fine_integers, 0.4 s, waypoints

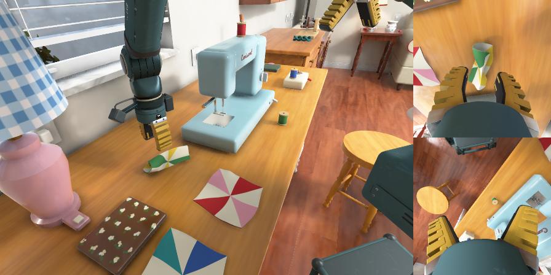R 464 21 314, 0 0 -100, 0 100 0, 87. L 485 515 88, 0 0 -100, 91 42 0, 48. Camera -21 513 402, 81 -21 -54, -28 -96 -4
46441,2133,31365,-3,31414,2,8701,48497,51515,8832,16870,26476,64,4785

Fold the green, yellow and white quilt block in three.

46438,2103,31377,1,31416,0,8699,48523,51300,8415,16997,26413,-59,4648
